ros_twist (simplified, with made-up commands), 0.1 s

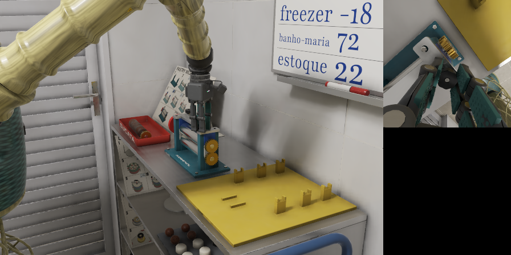R 724 -149 173, 0 0 -100, -87 -49 0, 24. Base. Camera 88 -1170 546, 48 82 -30, 86 -51 -2

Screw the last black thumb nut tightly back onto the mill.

twist: {linear: {x: 0.000, y: 0.000, z: 0.000}, angular: {x: 0.00, y: 0.00, z: 0.00}}
gripper: {position: 0.042}
cmd_vel: {linear: {x: 0.000, y: 0.000}, angular: {z: 0.00}}
